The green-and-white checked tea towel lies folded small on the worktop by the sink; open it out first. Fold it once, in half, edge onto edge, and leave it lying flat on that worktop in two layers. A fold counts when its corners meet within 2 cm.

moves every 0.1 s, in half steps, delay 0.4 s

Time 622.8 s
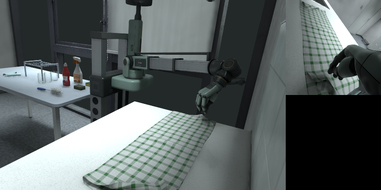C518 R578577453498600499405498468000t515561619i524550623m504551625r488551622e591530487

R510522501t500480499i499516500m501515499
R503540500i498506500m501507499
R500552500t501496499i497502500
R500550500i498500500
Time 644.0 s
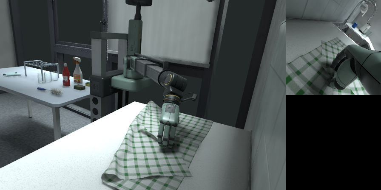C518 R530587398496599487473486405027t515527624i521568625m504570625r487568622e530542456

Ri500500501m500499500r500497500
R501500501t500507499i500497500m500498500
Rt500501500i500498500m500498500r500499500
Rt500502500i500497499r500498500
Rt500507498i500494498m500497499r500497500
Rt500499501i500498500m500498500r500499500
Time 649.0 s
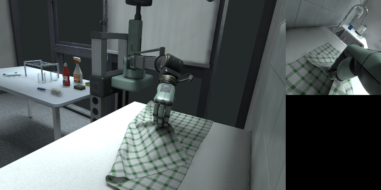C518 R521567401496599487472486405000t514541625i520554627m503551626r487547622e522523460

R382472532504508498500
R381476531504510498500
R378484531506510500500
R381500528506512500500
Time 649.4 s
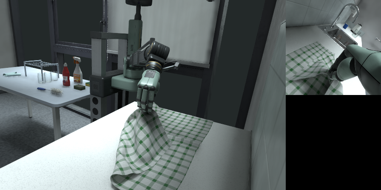C518 R505558406496599487469487406000t514541625i520554627m503551626r487547622e508516464

R381514528506512500500
R383530525504514498500
R389544525504514498500
R393556523504514498500
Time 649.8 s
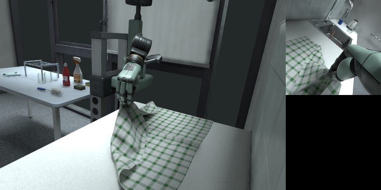C518 R487554411496599490464489407000t514541625i520554627m503551626r487547622e492513467

R399566523504514498500
R406574524
R412584524503510500500
R423588524
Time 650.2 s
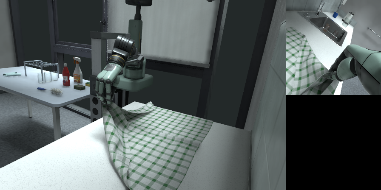C518 R469559414497600493458492410000t514541625i520554627m503551626r487547622e478517469

R434588521503506500500
R450580519
R462568514
R478546509
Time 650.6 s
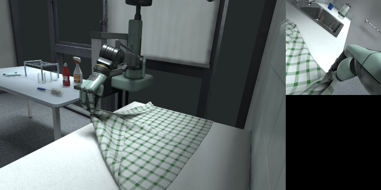C518 R454571418497600494453494412000t514541625i520554627m503551626r487547622e467527472

hold
hold
hold
hold
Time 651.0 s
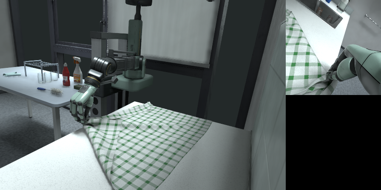C518 R446583421497600496451495413000t514541625i520554627m503551626r487547622e461537473

hold
Rt503519493i500486495m501495497r500501500
Rt502508496i500495497m501502498r500507500
Rt501493499i500508500m501512500r499518502
Rt500486499i499509499m500516500r500518500
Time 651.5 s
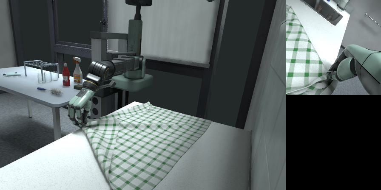C518 R445586421497600496451495413000t514541625i520554627m503551626r487547622e461538474

Rt501485499i500512498
Rt500490500i500511499r501505499
Rt500497500i500506500
hold
R496498504
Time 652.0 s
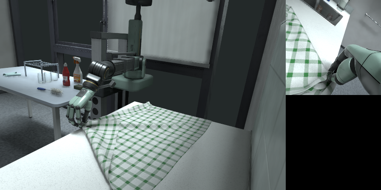C518 R445586421497600496451495413015t515532624i521559626m504564626r487565622e461538474

R482500513
R467502521
R457504526
R458490527t500497500i500503500m500502500r500503500
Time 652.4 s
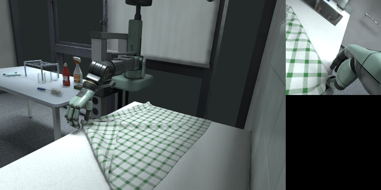C518 R445586421497600496451495413026t515526624i521567625m504568626r488568622e461538474

R471456522m500503500
R494422521m500502500
R526406522500498500500t500496500i500504500m500504500r500504500
R563414523t500497500i500502500m500502500r500502500
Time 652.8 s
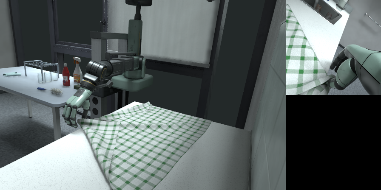C518 R440586424497600496451495413026t515526624i521567625m504568626r488568622e456539477

R600438519501494499500t500495500i500505500m500505500r500505500
R624460514501492499500t500498500i500502500m500502500r500502500
R640478508501490499500t500496500i500504500m500504500r500504500
R646488505503490500500t500498500i500501500m500501500r500502500
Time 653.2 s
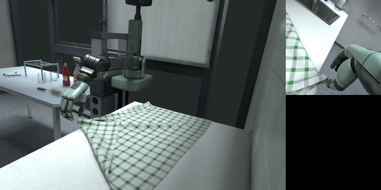C518 R439576427497600495451495413035t515522624i521572625m504572626r488572622e457529480

R647492503501490499500t500497500i500503500m500503500r500503500
R632494503501492499500
R592496501
hold
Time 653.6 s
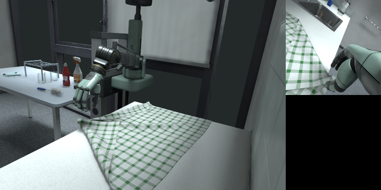C518 R457570429498600496455495411043t515518624i521576625m504576626r488576622e472524482

hold
hold
hold
hold
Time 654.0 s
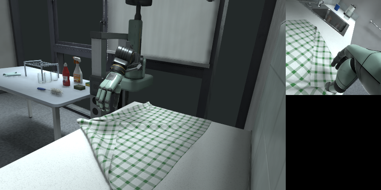C518 R475569430498600496458496409047t515516624i521578625m504578626r487578622e485524483

R543500489499488501500t500503500i500497500m500496500r500497500
R584502477494478503500i500499500m500499500r500494500
R622504466492468503500t501508499i500496500m501497499
R635506461490466505500t500502500i500498500m500497500r500498500
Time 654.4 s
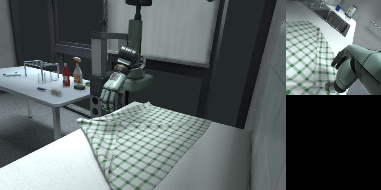C518 R477569430499600497458496409047t515516624i521578625m504578626r487578622e486524483

R639510457490466502500t500503500i500495500m500495500r500497500
R639512454490466502500t500502500i500494500m500494500r500494500
R637516450490468502500t500503500m500495500
R634518444490470502500t500504500i500495500m500495500r500494500
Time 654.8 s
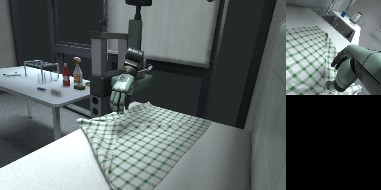C518 R491570425498600493471493405038t515522624i521574625m504575625r487573622e496525481

R631522439489472500500i500495500m500495500r500495500
R629524435490474499500t500504500i500495500m500495500r500495500
R627530435490474499500i500495500m500495500
R622536436490476499500t500503500i500495500m500495500r500497500
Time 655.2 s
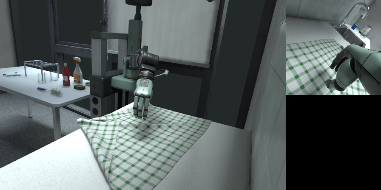C518 R512572418498599488488488401029t515525624i521568625m504568625r488566622e510529476

R611546442490480499500t500504500
R592554452493484499500
R563562468494490500500t499504500
R532558481t500501500i500498500m500499500
